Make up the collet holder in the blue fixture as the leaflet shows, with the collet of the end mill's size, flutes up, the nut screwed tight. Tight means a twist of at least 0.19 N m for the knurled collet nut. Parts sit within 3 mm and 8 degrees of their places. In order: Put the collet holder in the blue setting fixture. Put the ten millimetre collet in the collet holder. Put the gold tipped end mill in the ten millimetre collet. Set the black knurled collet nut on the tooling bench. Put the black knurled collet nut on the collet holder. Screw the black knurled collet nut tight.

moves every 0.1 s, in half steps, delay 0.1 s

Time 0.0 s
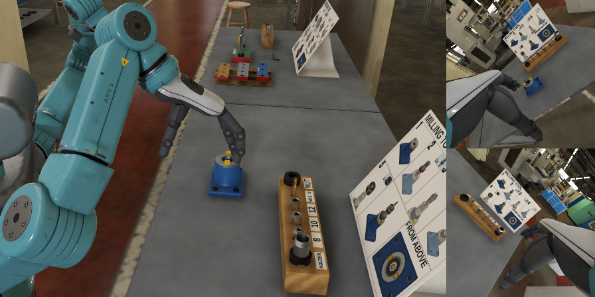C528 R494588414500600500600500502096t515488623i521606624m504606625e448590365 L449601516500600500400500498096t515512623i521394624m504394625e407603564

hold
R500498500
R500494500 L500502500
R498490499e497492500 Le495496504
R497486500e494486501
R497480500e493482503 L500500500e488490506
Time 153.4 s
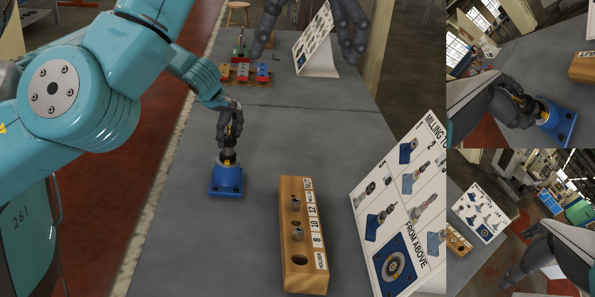C528 R527538389500600500600500502096t515488623i521606624m504606625e467544357 L508635519500600500459500409058t515489624i521417625m504416626e439573538

L501500498500434500500
L500502500500434500500
L500502500500440500500
L501500498502452501500e537498470
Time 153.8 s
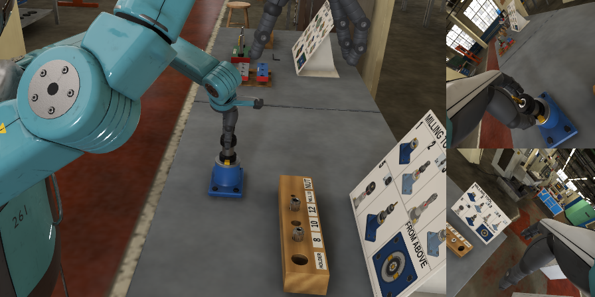C528 R527538389500600500600500502096t515488623i521606624m504606625e467544357 L508635519500600500500500400058t515489624i521417625m504416626e447572532

L502500497502468501500
L502498497500486500500
L500500500
hold
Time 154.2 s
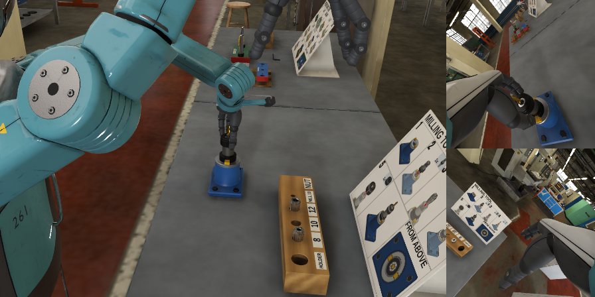C528 R527538389500600500600500502096t515488623i521606624m504606625e467544357 L508635518500600500520500402058t515489624i521417625m504416626e452572528

Li500501500m500501500
hold
Lt500498500
Lt501493500i500503500m500502500
Lt500498500i500502500
Lt500496500i500503500m500502500
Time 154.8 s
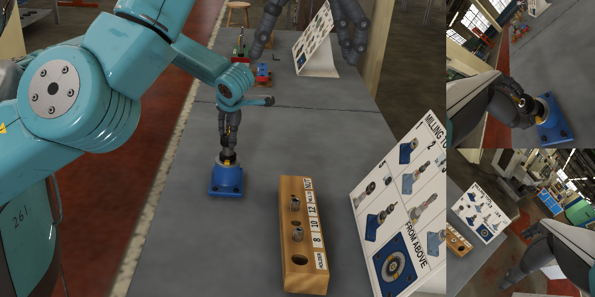C528 R527538389500600500600500502096t515488623i521606624m504606625e467544357 L508635518500600500520500402052t515486624i521419625m504418626e452572528

Lt500499500m500502500
Lt500496500i500505500m500505500
Lt500496500i500505500m500506500
Lt500496500i500505500m500506500
Lt500496500i500505500m500506500
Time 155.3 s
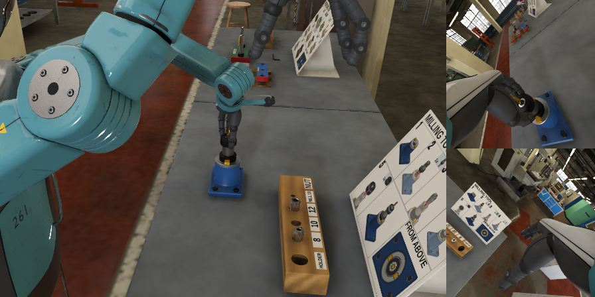C528 R527538389500600500600500502096t515488623i521606624m504606625e467544357 L508635518500600500520500402044t515482624i521424626m504423626e452572528

Li500501500m500506500
Lt500496500m500501500
L501500498t500493499i500506499m500503499
Lt501485497i499512498m500506498
Lt501483496i499514497m500508497
Lt502482496i499514497m500509498
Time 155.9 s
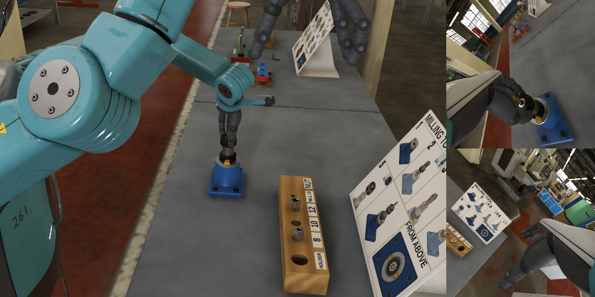C528 R527538389500600500600500502096t515488623i521606624m504606625e467544357 L508635518500600500520500402036t515478624i521427626m504427626e452572528

hold
hold
Lt502481495i499514496m501508497
Lt501480495i499515497
L500500500500506500500
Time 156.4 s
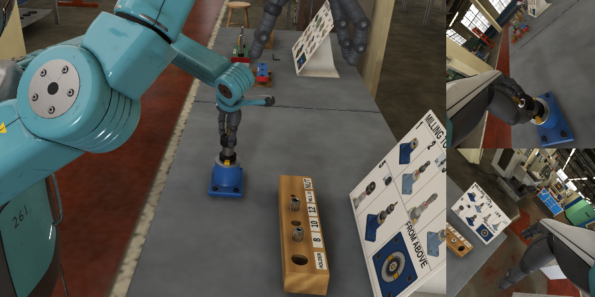C528 R527538389500600500600500502096t515488623i521606624m504606625e467544357 L508635518500600500520500402035t515478624i521428625m504428626e452572528

L500500500500514500500t501479495
L500500500500524500500i499515496m501509497
L498500499500532500500t501478494
L498500499500536500500i500516496
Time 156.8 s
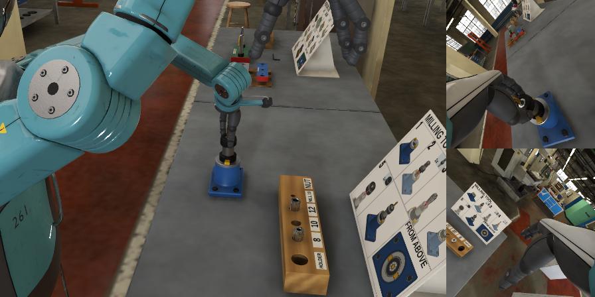C528 R527538389500600500600500502096t515488623i521606624m504606625e467544357 L508635518500600500507500400035t515478624i521428625m504429625e449572530

L498498499500538500500
L498498499500538500500t501476494i499517496
L498498499500536500500t501475493m500510497
L500500500500536500500i498518495e476498517
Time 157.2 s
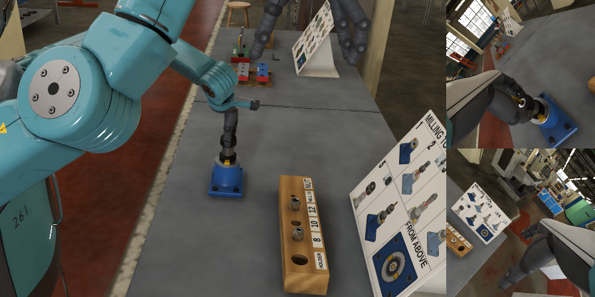C528 R527538389500600500600500502096t515488623i521606624m504606625e467544357 L508635518500600500480500402035t515478624i522428626m504428625e444572535

L500500500500536500500i499518495
L498498499500536500500
L499498502500536500500
L499498502500536500500
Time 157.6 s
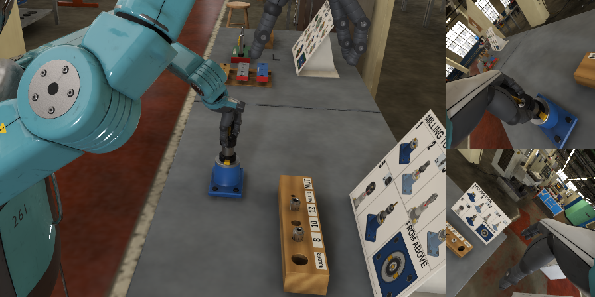C528 R527538389500600500600500502096t515488623i521606624m504606625e467543356 L508635518500600500458500409035t515478624i521428625m503429625e439572537

L497498500500536500500
L497498500500536500500
L499498502500536500500
L499498502500536500500
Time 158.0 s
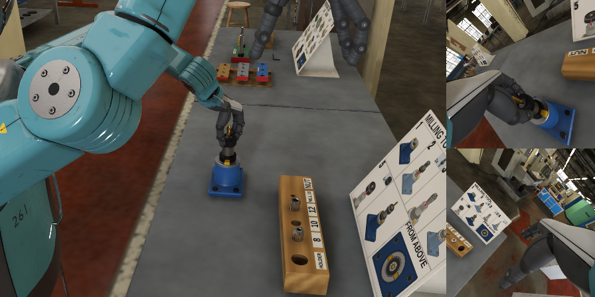C528 R527538389500600500600500502096t515488623i521606624m504606625e467543356 L508635518500600500433500426035t516478624i522428625m504429625e431575542

L498498499500536500500
L500498500500536500500
L500498500500536500500
L499500502498536499500
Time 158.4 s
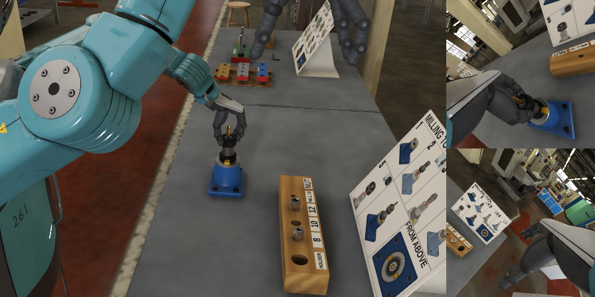C528 R527538389500600500600500502096t515488623i521606624m504606625e467543356 L508635518499600501417500444035t516478624i522428625m504429625e427577544

L497500500498536499500
L499500502500536500500
L499500502500536500500
L499500502500536500500
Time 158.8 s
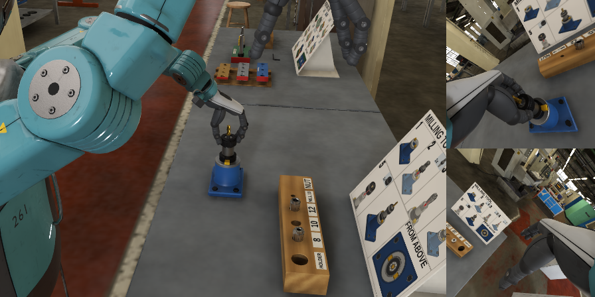C528 R527538389500600500600500502096t515488623i521606624m504606625e467543356 L508636518500600501405500468035t516478624i522428625m504429625e421579546

L499498502500536500500
L499498502500530500500
L499498502500522500500
L499498502500512500500
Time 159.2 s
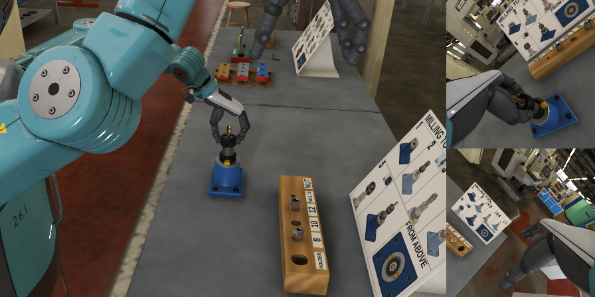C528 R527538389500600500600500502096t515488623i521606624m504606625e467544356 L508635518500600501400500494035t516478624i522428625m504429625e417580547

hold
hold
L500500500500508500500
L500500500499516502500
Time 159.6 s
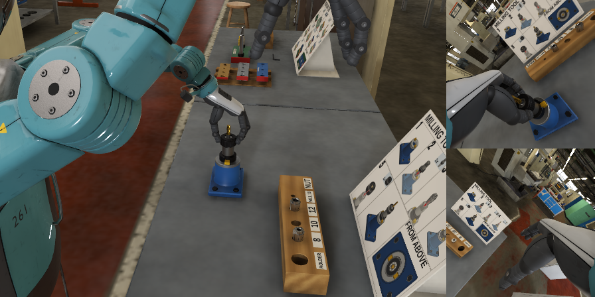C528 R527538389500600500600500502096t515488623i521606624m504606625e467543356 L508635519500600501400500498035t516478624i522428625m504429625e417580547

L497500500499526502500
L497500500500534500500
L497500500500536500500
L499500502500538500500
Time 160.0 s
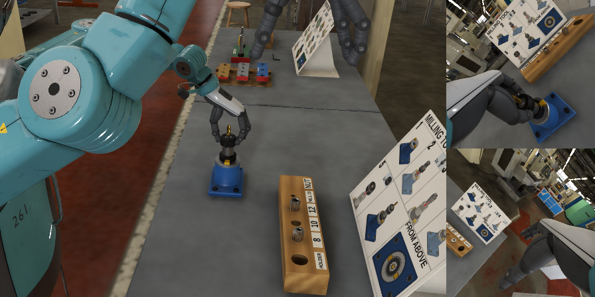C528 R527538389500600500600500502096t515488623i521606624m504606625e467544356 L508636518500600501402500519035t516478624i522428625m504429625e417581547

L499498502500538500500
L499498502500538500500
Re499500502 L499500502500538500500e512490497
L499500502500538500500
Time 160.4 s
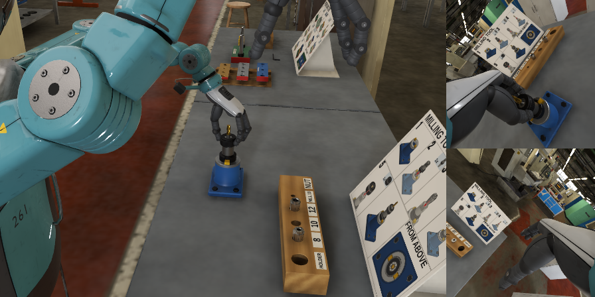C528 R527538389500600500600500502096t515488623i521606624m504606625e467544357 L508636519500600500410500545035t516478624i522428625m504429625e418580547

L499500502502536501500
L499500502502536501500t500474492m501509497
L499500502500538500500
L499498502500538500500
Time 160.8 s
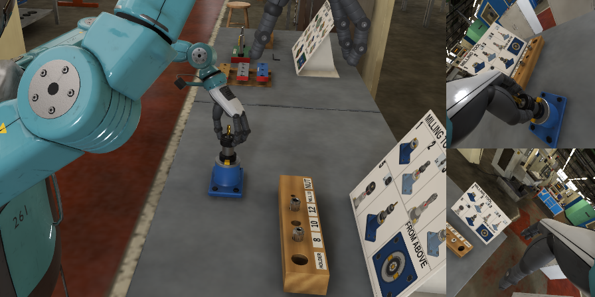C528 R527538389500600500600500502096t515488623i521606624m504606625e467543357 L508636519500600501426500567034t515478624i522428625m504429625e423579546

L499498502500530500500
L500498500500522500500
L500498500500512500500
hold
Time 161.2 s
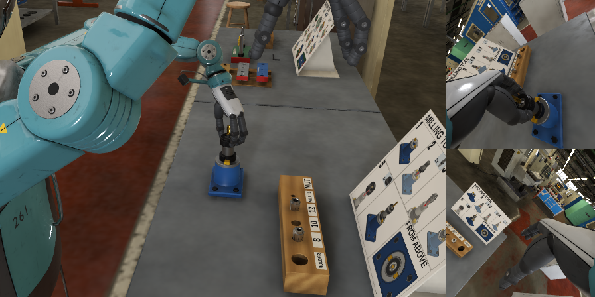C528 R527538389500600500600500502096t515488623i521606624m504606625e467544357 L508636519501600500440500580035t515478624i522428625m504428625e426579545

hold
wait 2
L499496502
hold
hold
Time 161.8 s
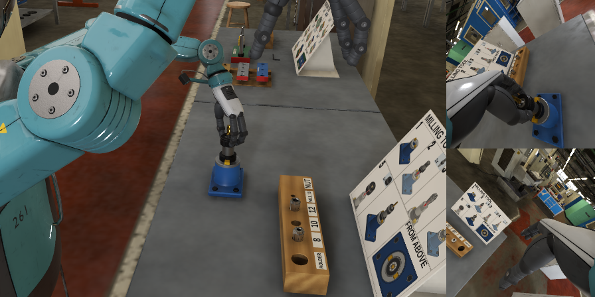C528 R527538389500600500600500502096t515488623i521606624m504606625e467544357 L508635519500600500441500581035t515478624i522428625m504428625e426579545

hold
L500496500500508500500
L500496500500516500500
L500496500500526500500
L500496503500534500500
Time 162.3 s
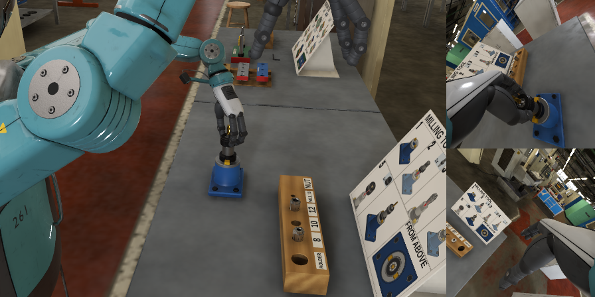C528 R527538389500600500600500502096t515488623i521606624m504606625e467544357 L508635519501600500447500585035t515478624i522428625m504428625e429579544

L502496501502538501500
L500496500502538501500e537492482
L500498500500536500500
L500496500500536500500
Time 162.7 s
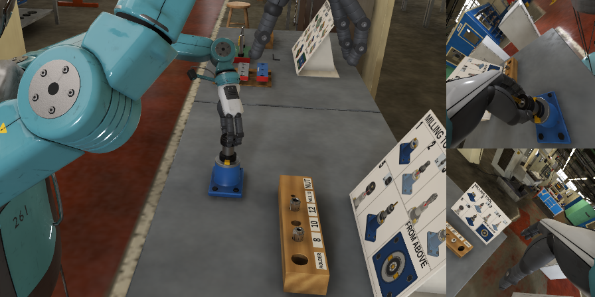C528 R527538389500600500600500502096t515488623i521606624m504606625e467544357 L509635519500600500472500596035t515478624i522428625m504428625e436578540

L500496500500538500500
L500496500503538500500
L500496500503536500500
L500498500502536501500t502474492
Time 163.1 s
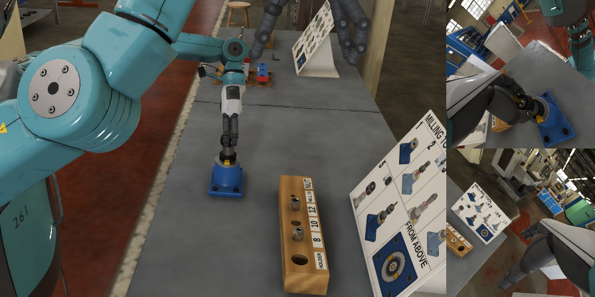C528 R527538389500600500600500502096t515488623i521606624m504606625e467544357 L509635519501600500496500600035t515478624i522428625m504428625e442579537

L501498498500538500500
L501496498500536500500
L500496500502530501500e529492474
L500496500502522501500
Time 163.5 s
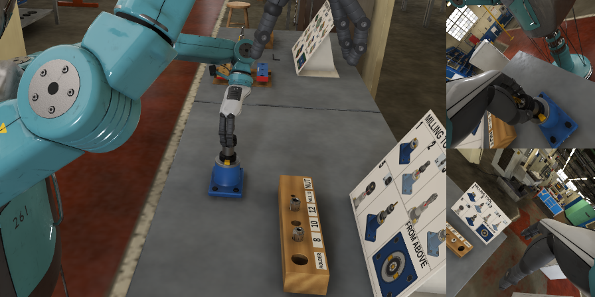C528 R527538389500600500600500502096t515488623i521606624m504606625e467544357 L509635519501600499525500597035t515478624i522428625m504428625e451579530

hold
L500496500500504500500
hold
hold
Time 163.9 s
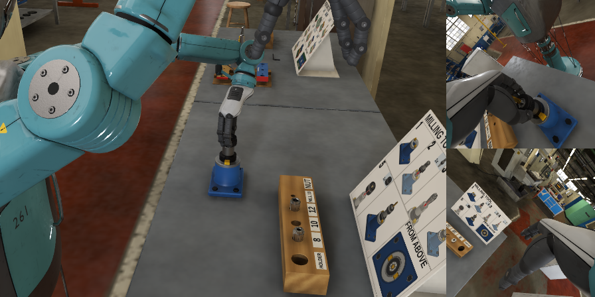C528 R527538389500600500600500502096t515488623i521606624m504606625e467544357 L509635519500600500532500595035t515478624i522428625m504428625e452579528

Lt501480495i499514497m501507498
Lt500493499i499505499m500502499
Lt500501500i500499500m500499500
Lt500501500i500499500m500499500
Lt500501500i500499500m500498500
Lt500502500i500498500m500498500
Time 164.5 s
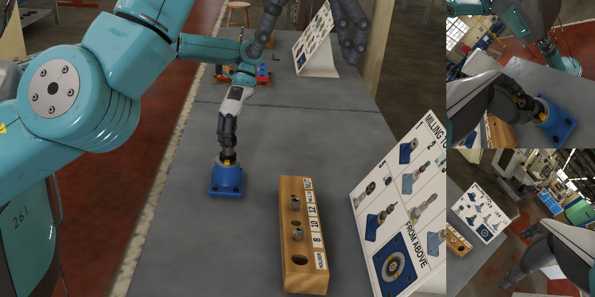C528 R527538389500600500600500502096t515488623i521606624m504606625e467544357 L509635519500600500532500595039t515480625i522426626m504427626e452579529

Lt500506500i500495500m500495500
Lt500510500i500489500m500490500
Li499492500m500492500
Lt500505500i499496500
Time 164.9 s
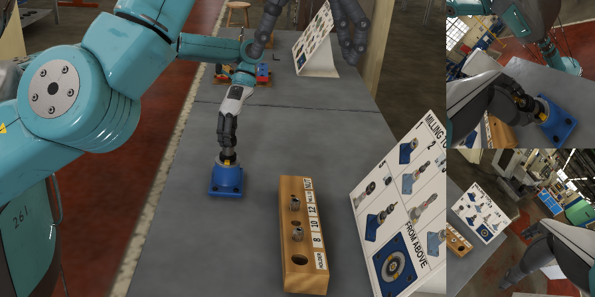C528 R527538389500600500600500502096t515488623i521606624m504606625e467544357 L509635519500600500532500595050t515485625i522420626m504421626e452579529

hold
Li500501500
L500500500500498500500
L501502498500486500500
L501502498500472500500
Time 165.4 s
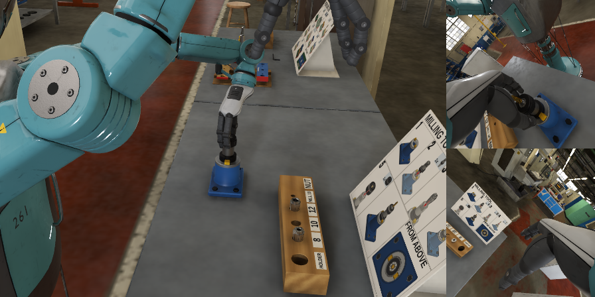C528 R527538389500600500600500502096t515488623i521606624m504606625e467544357 L509635519500600500531500595059t515490625i521417626m504416626e452579529

L498502499501454498500
L498500499501440498500
L497500500498434499500
L499500502498434499500e433494538
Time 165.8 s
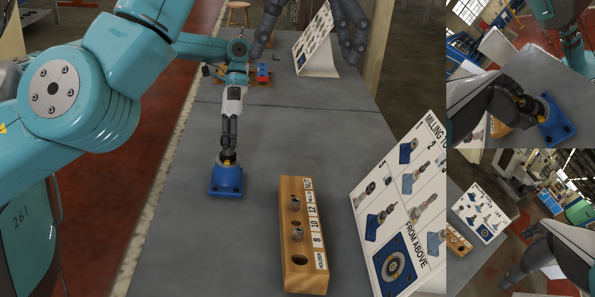C528 R527538389500600500600500502096t515488623i521606624m504606625e467544357 L509635518500600501489499599059t515490625i521417626m504416626e440579538

L500500500500434500500
L500500500498434499500
L499500502498434499500
L500500503498434499500
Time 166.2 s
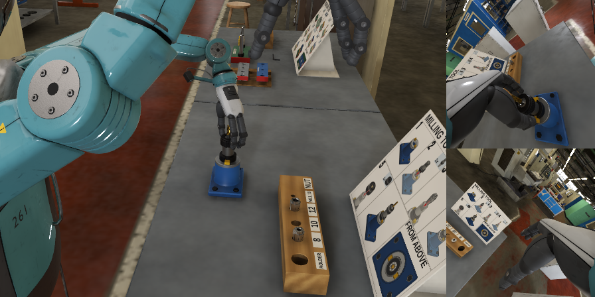C528 R527538389500600500600500502096t515488623i521606624m504606625e467544357 L509636519500600501444499583059t515490625i521417626m504416626e427579544

L502500501500434500500
L500500500500434500500
L500500497498432499500
L500500497498432499500
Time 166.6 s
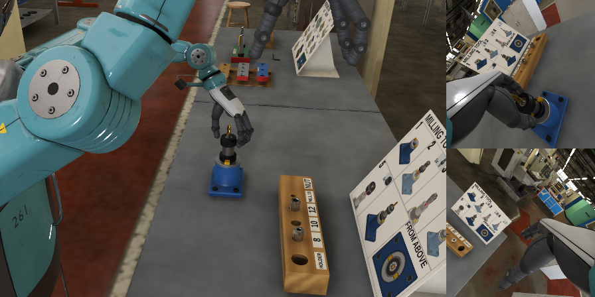C528 R527538389500600500600500502096t515488623i521606624m504606625e467544357 L509636519500600501412499547059t515490625i521417626m504416626e419580547

L501498498500434500500
L502498501500434500500
Re499500502 L500500500500432500500e504490498
L500500500498432499500
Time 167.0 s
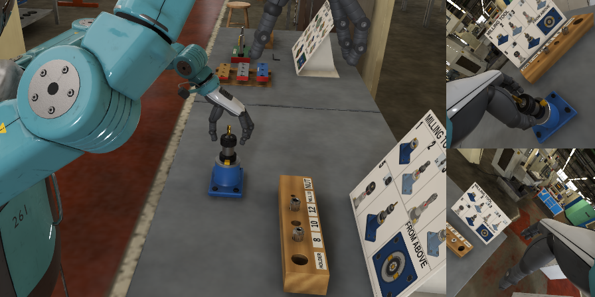C528 R527538389500600500600500502096t515488623i521606624m504606625e467544357 L508636519499600501400499500059t515490625i521417626m504416626e417579547

L502498501500432500500
L500502503500432500500
L500502500500434500500
L500500497500434500500
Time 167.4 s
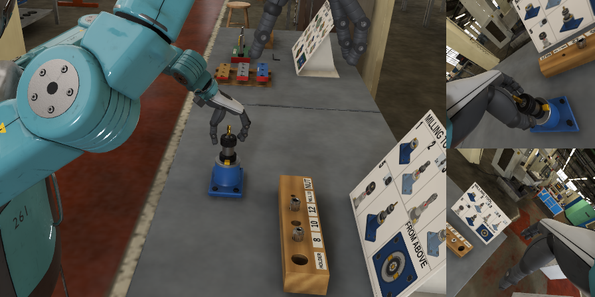C528 R527538389500600500600500502096t515488623i521606624m504606625e467543357 L508636519499600500409500458059t515490625i521417626m504416626e422577546

L500500497500432500500e553474477
L500500500500432500500
L502498501500434500500
L501500498500434500500
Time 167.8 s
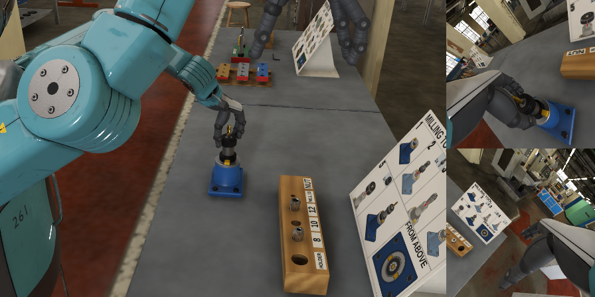C528 R527538389500600500600500502096t515488623i521606624m504606625e467544357 L508635519500600500445500417059t515490625i521417626m504416626e435572540

L501500498500434500500e554486465
L500500500502434501500
L502500501502434501500
L500502500500436500500
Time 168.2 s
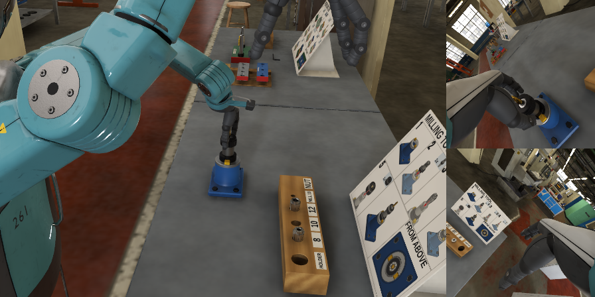C528 R527538389500600500600500502096t515488623i521606624m504606625e467544357 L508635519500600500490500400059t515490625i521417626m504416626e446571532

L501500498500448500500
L502500497500462500500e526496477
L502500497500480500500
hold
